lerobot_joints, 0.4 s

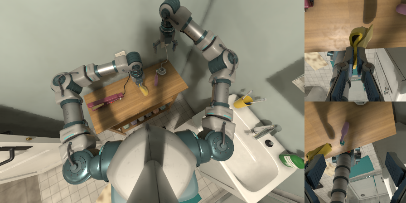R joints 98 27 -73 78 -88 111 -128, 553 -152 1155, 0 0 -100, 0 -100 0, 96. L joints 91 22 -86 105 -90 94 -83, 432 21 1021, 1 0 -100, 24 -97 0, 5. Torso joints 389. Base. Head -8 69. Camera 58 -9 1666, 35 -5 -93, -14 -99 0
{"right_j1.pos": 98.0, "right_j2.pos": 27.3, "right_j3.pos": -72.7, "right_j4.pos": 77.7, "right_j5.pos": -88.5, "right_j6.pos": 111.1, "right_j7.pos": -128.4, "right_grip.pos": 100, "left_j1.pos": 91.3, "left_j2.pos": 21.8, "left_j3.pos": -85.8, "left_j4.pos": 104.6, "left_j5.pos": -89.6, "left_j6.pos": 93.8, "left_j7.pos": -83.4, "left_grip.pos": 5, "t1.pos": 388.9, "forward.pos": 0.0, "left.pos": 0.0, "turn_left.pos": 0.0, "pan.pos": -8.2, "tilt.pos": 68.8}

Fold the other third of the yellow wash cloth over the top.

{"right_j1.pos": 98.0, "right_j2.pos": 27.3, "right_j3.pos": -72.7, "right_j4.pos": 77.8, "right_j5.pos": -88.5, "right_j6.pos": 111.1, "right_j7.pos": -128.3, "right_grip.pos": 100, "left_j1.pos": 91.6, "left_j2.pos": 21.6, "left_j3.pos": -85.5, "left_j4.pos": 104.4, "left_j5.pos": -89.1, "left_j6.pos": 94.2, "left_j7.pos": -83.3, "left_grip.pos": 0, "t1.pos": 388.9, "forward.pos": 0.0, "left.pos": 0.0, "turn_left.pos": 0.0, "pan.pos": -8.2, "tilt.pos": 68.8}
